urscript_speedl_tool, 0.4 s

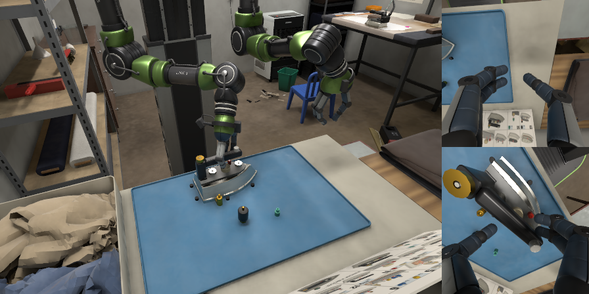R -6 508 635, 0 100 0, 26 0 97, 59, tips 0 -38 136, 12 37 137, -12 39 137. L 314 426 715, 0 100 0, 98 0 21, 25, tips 0 22 145, 12 -21 147, -12 -21 146. Base. Camera 1419, -2 59 81, 100 4 0

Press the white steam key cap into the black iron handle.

speedl(in_tool([-0.005, -0.007, 0.000, 0.00, 0.00, 0.00]), a=5) # right
rq_move(144) # right
set_thumb([0.000, 0.000, 0.000]) # right
set_index([0.000, 0.000, 0.000]) # right
set_middle([0.000, -0.012, -0.003]) # right
speedl(in_tool([0.000, 0.000, 0.000, 0.00, 0.00, 0.00]), a=5) # left
rq_move(203) # left
set_thumb([0.000, 0.000, 0.000]) # left
set_index([0.000, 0.000, 0.000]) # left
set_middle([0.000, 0.000, 0.000]) # left
set_base([0.000, 0.000, 0.000])
